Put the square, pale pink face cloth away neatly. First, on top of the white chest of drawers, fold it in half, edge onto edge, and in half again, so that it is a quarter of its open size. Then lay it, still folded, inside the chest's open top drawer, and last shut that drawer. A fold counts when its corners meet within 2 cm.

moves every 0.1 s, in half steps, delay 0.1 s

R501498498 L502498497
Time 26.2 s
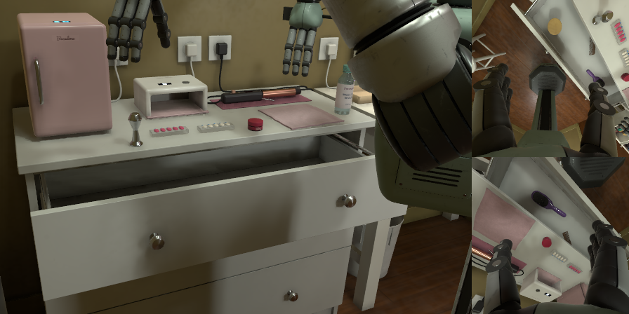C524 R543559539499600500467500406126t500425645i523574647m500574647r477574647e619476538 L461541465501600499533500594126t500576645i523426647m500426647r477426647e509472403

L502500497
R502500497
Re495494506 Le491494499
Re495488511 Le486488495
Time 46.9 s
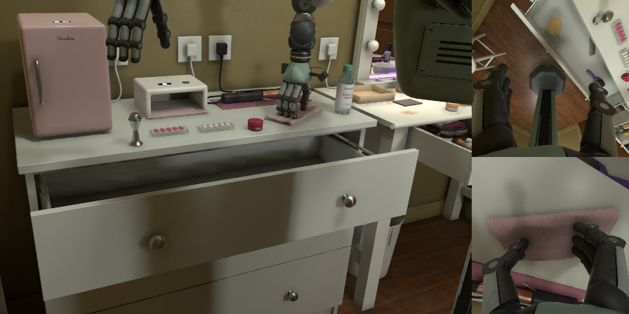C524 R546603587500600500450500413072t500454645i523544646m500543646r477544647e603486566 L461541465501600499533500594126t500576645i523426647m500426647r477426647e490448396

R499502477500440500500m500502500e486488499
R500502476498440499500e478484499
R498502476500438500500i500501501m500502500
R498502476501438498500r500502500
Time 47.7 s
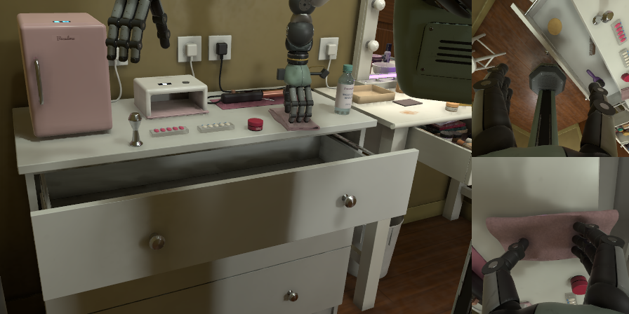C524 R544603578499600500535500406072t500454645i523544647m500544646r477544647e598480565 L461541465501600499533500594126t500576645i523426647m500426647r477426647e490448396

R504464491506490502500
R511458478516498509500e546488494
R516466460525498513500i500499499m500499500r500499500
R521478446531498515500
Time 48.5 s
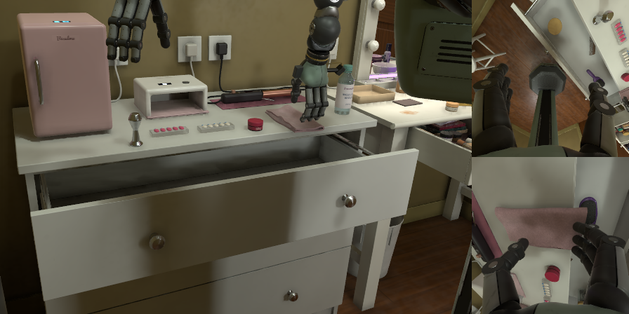C524 R549594565485594530541534415073t500454645i523544646m500545646r477544647e611475562 L462541465501600499533500594126t500576645i523426647m500426647r477426647e490448396

R520496455525500513500
R513496475516500509500
hold
hold
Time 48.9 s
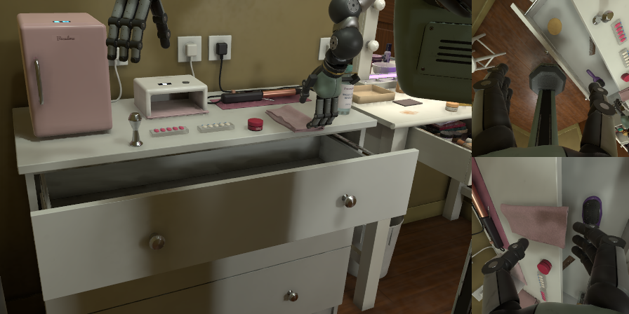C524 R553594556477585547536552423073t500454645i523544646m500545646r477544647e612482564 L462541465501600499533500594126t500576645i523426647m500426647r477426647e490448397

hold
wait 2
R501498498
hold
hold
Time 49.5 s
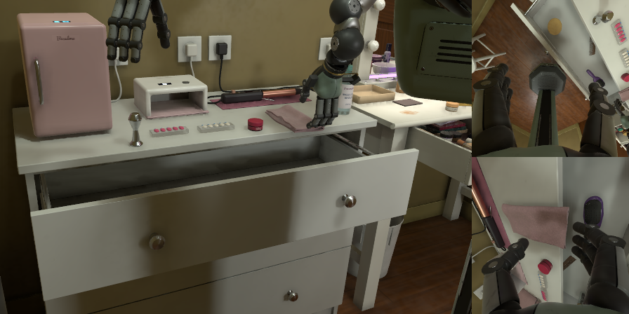C524 R553594557477585547536553423073t500454645i523544646m500545646r477544647e612482564 L462541465501600499533500594126t500576645i523426647m500426647r477426647e490448396

R501518498504502501500
R501536498508504503500
R503540500509504504500
R502534501509502504500
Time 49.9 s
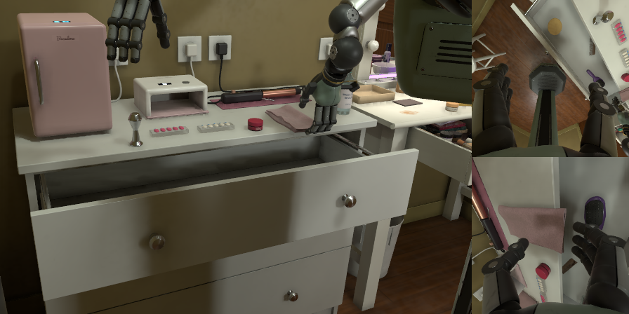C524 R553600557477583551534557425073t500454645i523544646m500545646r477544647e616494564 L461541465501600499533500594126t500576645i523426647m500426647r477426647e490448396

R500530500508500503500
R500524503508500503500
hold
R501500498
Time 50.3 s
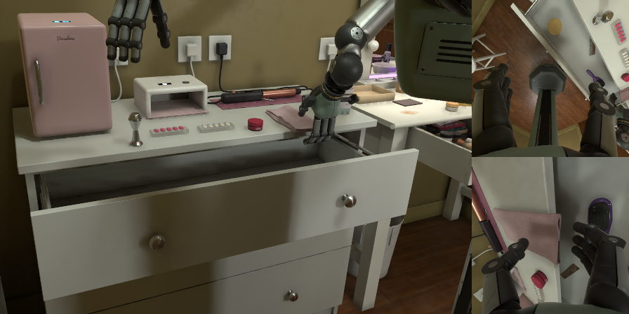C524 R553606558475579556532561427073t500454645i523544646m500545646r477544647e619499563 L461541465501600499533500594126t500576645i523426647m500426647r477426647e490448396

hold
hold
Rt500510500i500491500m500491500r500492500
Rt500521501i500489502m500488501r500487501
Rt500522500m500483498r500489501
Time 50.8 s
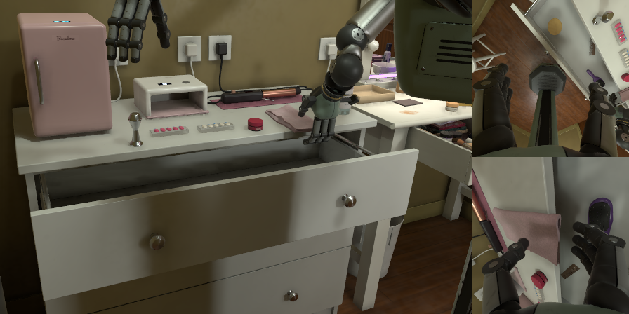C524 R553606558475579555532561427070t500455645i523542646m500543647r477543647e618499563 L461541465501600499533500594126t500576645i523426647m500426647r477426647e490448397

Rt500521499i500491501m500484497r500490501
Rt500521497i500489500m500484497r500489500
Rt500520496i500488500m500487498r500489500
Rt500518497i500489500m500489499r500489500
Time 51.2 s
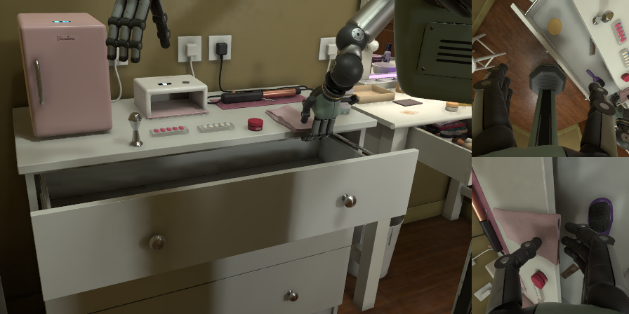C524 R553606558475579555532561427022t500482644i523528648m500522644r477527648e618499563 L461541465501600499533500594126t500576645i523426647m500426647r477426647e490448397

Rt500512497i500489499m500489498r500489499
Ri500489499m500489498r500489499
Rm500488497
Ri500495499m500488497
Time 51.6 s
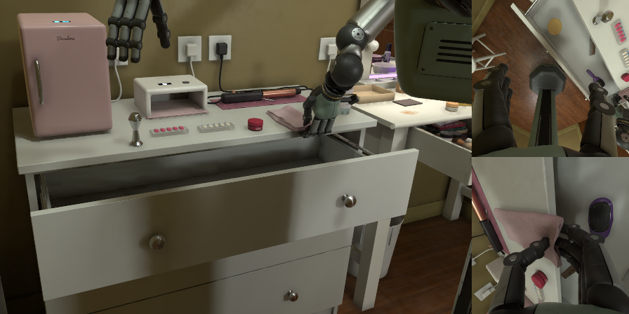C524 R553605558475579555532561427004t500492643i523515647m500513644r477515647e618499563 L461541465501600499533500594126t500576645i523426647m500426647r477426647e490448397

Rm500488496
Rt500506498m500487496
hold
R497496500494500498500m500487495
R494484508483500493500m500487495
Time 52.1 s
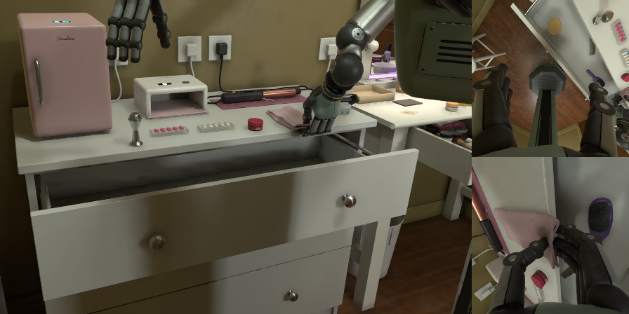C524 R553605558475580555533560427003t500490644i523512647m500511644r477512647e618499564 L462541465501600499533500594126t500576645i523426647m500426647r477426647e490448397

R494474515475500490500
R494470518471500486500
R494470518469500485500
R493470520469500485500
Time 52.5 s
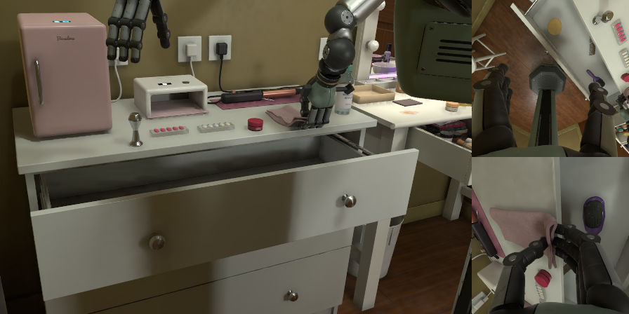C524 R551601561482591538537542417003t500490644i523512647m500510645r477512647e613484564 L461541465501600499533500594126t500576645i523426647m500426647r477426647e490448397

R491472523469500485500
R489474526469502485500
R488478531469502485500
R487480535468500487500e485506504
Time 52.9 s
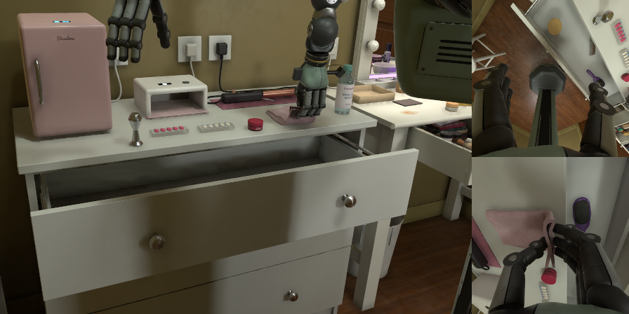C524 R549595566493598517540518410003t500490644i523512647m500511645r477512647e611479563 L462541465501600499533500594126t500576645i523426647m500426647r477426647e490448396

R486484539468500487500e464502506
R483488547469500485500e434492507
R482494549472502487500e412482503
R481496543475502490500e410484499
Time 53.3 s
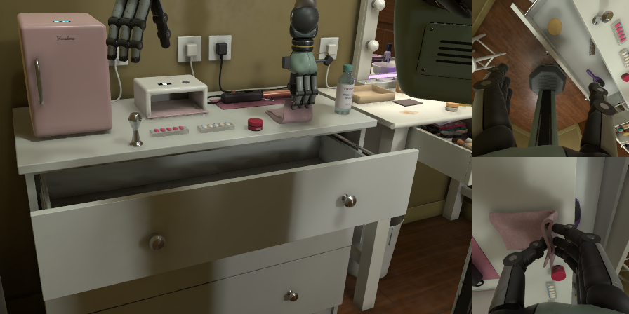C524 R546593574502600495541495409003t500491644i523512647m500511645r477512647e604478564 L462541465501600499533500594126t500576645i523426647m500426647r477426647e490448396

R485496531483500493500e430496499
R493496513e464500499
hold
R502498497
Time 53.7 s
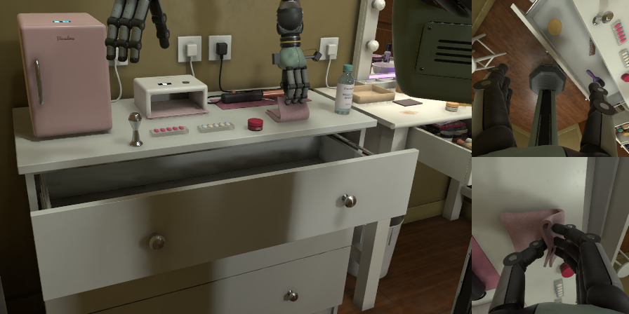C524 R542593581508598482540480410003t500491644i523512647m500511645r477512647e591476564 L461541465501600499533500594126t500576645i523426647m500426647r477426647e490448396

hold
hold
hold
R493504520496500499500
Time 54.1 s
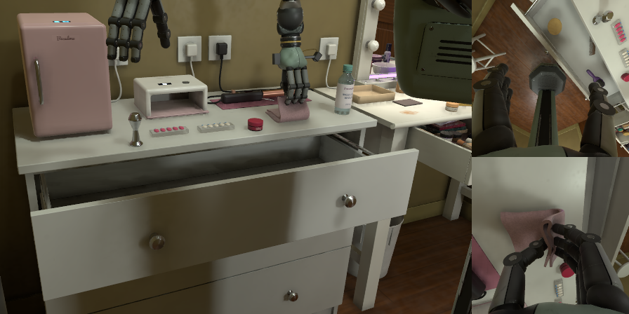C524 R542593581508598482540481410003t500491644i523512647m500511645r477512647e590476564 L461541465501600499533500594126t500576645i523426647m500426647r477426647e490448396

R486512539492500497500
R481518543494500498500
R485520538497500498500
R487518532
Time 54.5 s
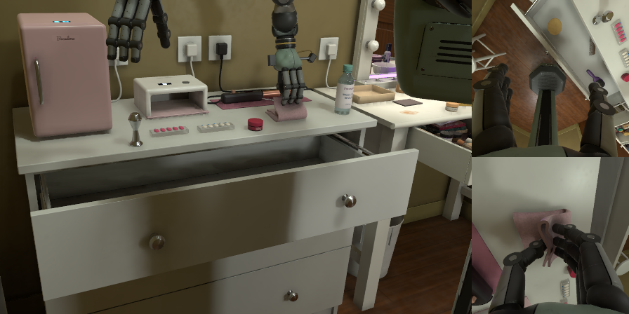C524 R539596589510597478539476411003t500491644i523512647m500511645r477512647e578480563 L461541465501600499533500594126t500576645i523426647m500426647r477426647e490448396

R490514525
R495508514
R500500503
hold
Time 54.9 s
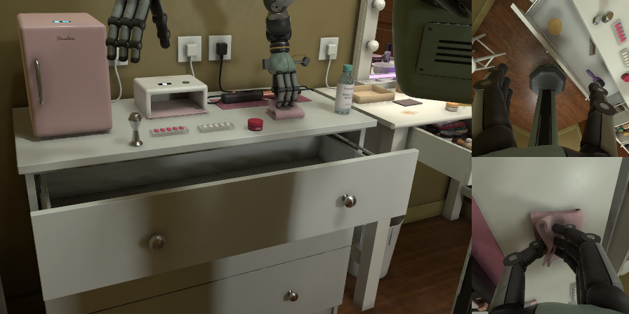C524 R537599593510597477540475412003t500491644i523512647m500511645r477512647e573483562 L461541465501600499533500594126t500576645i523426647m500426647r477426647e490448396

hold
hold
hold
Rt500492501i500503500m500504502r500503500
Rt500487501i500506500m500509502r500506500
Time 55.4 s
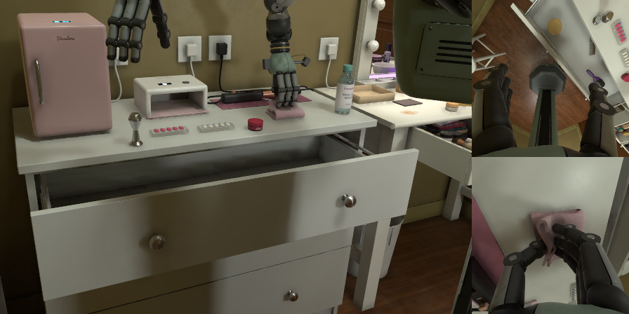C524 R537599593510597478540475411004t500490644i523512647m500511645r477512647e574483563 L461541465501600499533500594126t500576645i523426647m500426647r477426647e490448396

Rt500482501i500509500m500514502r500509500
Rt500484500i500511500m500513501r500511500
Rt500488500i500512500m500511500r500512500
Rt500491500i500512500m500510499r500512500
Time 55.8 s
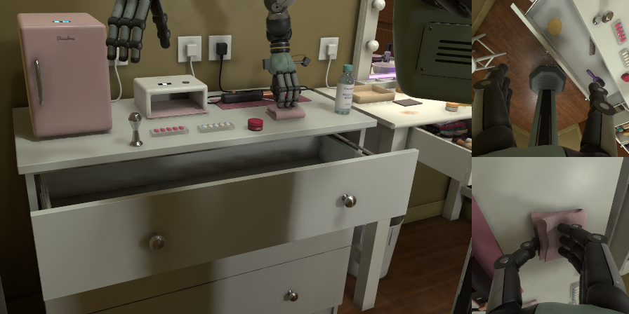C524 R537599593510597478540475411033t500474645i523522647m500524647r477522647e574483562 L461541465501600499533500594126t500576645i523426647m500426647r477426647e490448396

Rt500493500i500509500r500509500
hold
hold
hold
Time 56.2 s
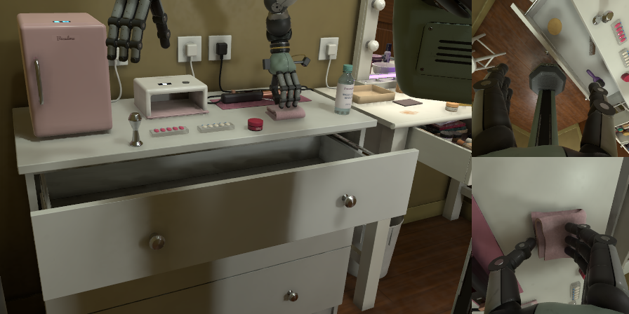C524 R537599593510597478540475411049t500466645i523532647m500532646r477532647e574483562 L461541465501600499533500594126t500576645i523426647m500426647r477426647e490448396

hold
R502496494
R503494492
R505494494
R505488494503500502500
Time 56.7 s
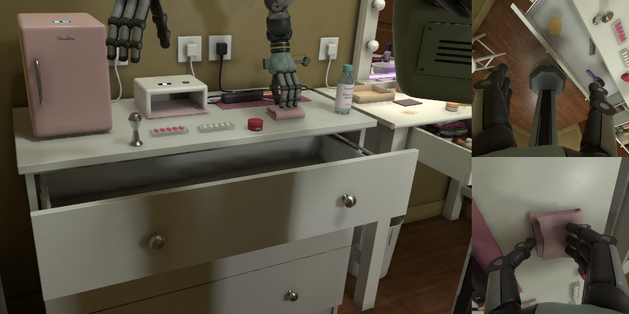C524 R537599593510597478540475411049t500466645i523532647m500532646r477532647e574482563 L461541465501600499533500594126t500576645i523426647m500426647r477426647e490448396

R505474489509500504500
R508466481517500507500
R512466477523500509500
R512474477525500510500
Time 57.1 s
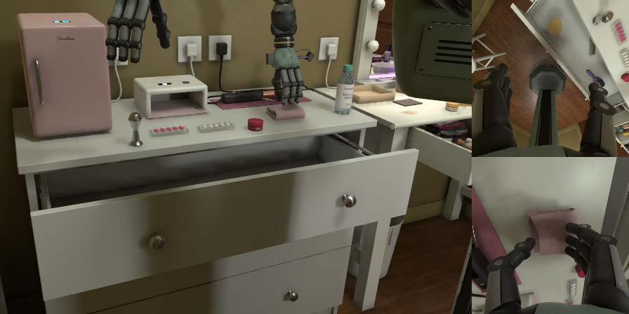C524 R539593590505599489540488409049t500465645i523532647m500532646r477532647e587476564 L461541465501600499533500594126t500576645i523426647m500426647r477426647e490448396

R512484479520500510500
R508494486513500507500
R503498492506500502500
hold
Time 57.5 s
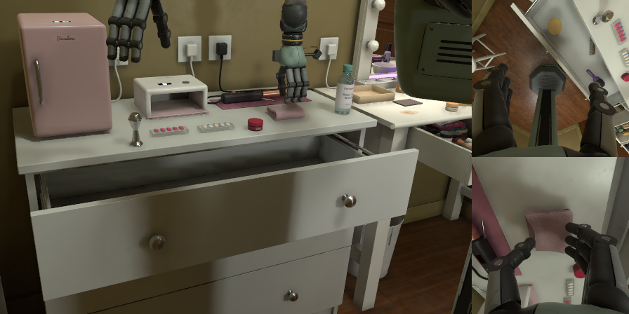C524 R540591588499600500540500409049t500465645i523532647m500532646r477532647e597476564 L462541465501600499533500594126t500576645i523426647m500426647r477426647e490448396

hold
hold
hold
hold
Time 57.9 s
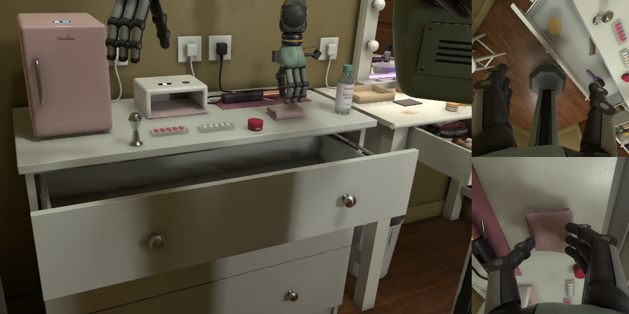C524 R540591588500600500540500409049t500465645i523532647m500532646r477532647e597476564 L461541465501600499533500594126t500576645i523426647m500426647r477426647e490448396

R502496497
R502496497
hold
R502496497
hold
R504500498
R503514500500504500500
